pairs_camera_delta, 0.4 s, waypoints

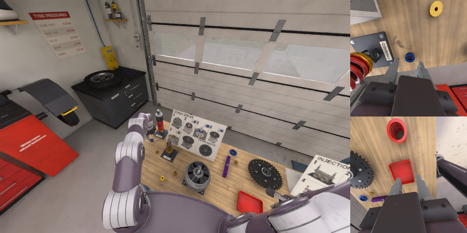R 464 452 540, -1 72 69, -49 60 -63, 40. L -206 174 1010, 0 72 69, -74 46 -48, 50. Base. Camera 880, 0 -72 -69

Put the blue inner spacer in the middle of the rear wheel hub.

R: position x=+0 y=+0 z=+0 rotation rx=+0.1 ry=+0.0 rz=+0.0 | L: position x=+1 y=+31 z=+25 rotation rx=+0.2 ry=+0.0 rz=+0.0 | base forward=+0 left=+0 turn_left=+0.0
